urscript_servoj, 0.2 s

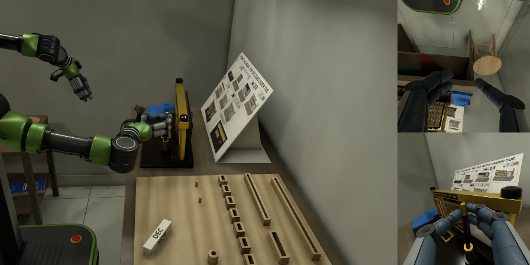R joints 4 -7 86 92 -87 -9, 515 -42 943, 74 67 0, 67 -74 -4, 5, tips 0 -11 145, 12 11 147, -12 12 146. L joints 7 -56 135 -45 -56 -69, 228 295 882, 48 -1 -88, 1 100 -1, 39, tips 0 29 145, 12 -28 146, -12 -28 147. Torso joints 678. Base. Camera 452 -999 1423, 16 86 -48, 99 -14 7
servoj([0.0753, -0.1300, 1.5095, 1.6075, -1.5154, -0.1601]) # right
rq_move(244) # right
set_thumb([0.000, -0.011, 0.145]) # right
set_index([0.012, 0.011, 0.147]) # right
set_middle([-0.012, 0.012, 0.146]) # right
servoj([0.1192, -0.9733, 2.3646, -0.7863, -0.9822, -1.1967]) # left
rq_move(175) # left
set_thumb([0.000, 0.029, 0.145]) # left
set_index([0.012, -0.028, 0.146]) # left
set_middle([-0.012, -0.028, 0.147]) # left
set_torso([0.678])
set_base([0.000, 0.000, 0.0000])

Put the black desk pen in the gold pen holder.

servoj([0.0745, -0.1259, 1.4842, 1.6080, -1.5151, -0.1807]) # right
rq_move(255) # right
set_thumb([0.000, -0.002, 0.141]) # right
set_index([0.012, 0.004, 0.144]) # right
set_middle([-0.012, 0.005, 0.143]) # right
set_thumb([0.000, 0.028, 0.145]) # left
set_middle([-0.012, -0.027, 0.146]) # left
